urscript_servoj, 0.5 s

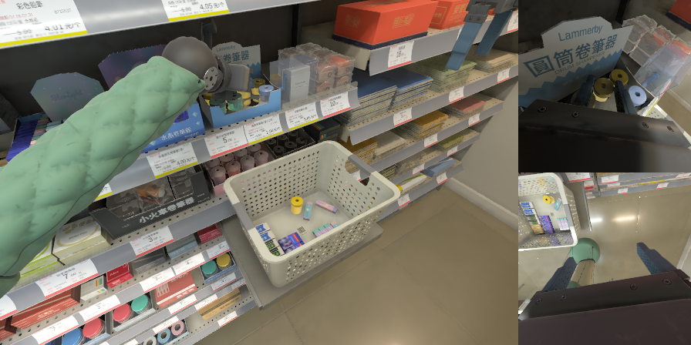R joints -4 118 26 110 -56 98 -150, 574 -492 1376, 0 0 -100, 0 -100 0, 110. L joints 96 22 -79 90 79 -43 19, 906 -184 1307, 49 -73 -47, -83 -56 0, 37. Torso joints 683. Camera 417 97 1533, 61 -39 -69, -58 -81 -5
servoj([-0.0687, 2.0664, 0.4552, 1.9269, -0.9777, 1.7049, -2.6101]) # right
rq_move(0) # right
servoj([1.6782, 0.3851, -1.3819, 1.5650, 1.3716, -0.7418, 0.3264]) # left
rq_move(170) # left
set_torso([0.683])

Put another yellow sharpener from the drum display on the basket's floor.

servoj([-0.0683, 2.0709, 0.4584, 1.9209, -0.9729, 1.7089, -2.6126]) # right
servoj([1.7476, 0.3620, -1.4155, 1.6335, 0.9842, -0.8714, 0.8366]) # left
rq_move(173) # left
set_torso([0.679])
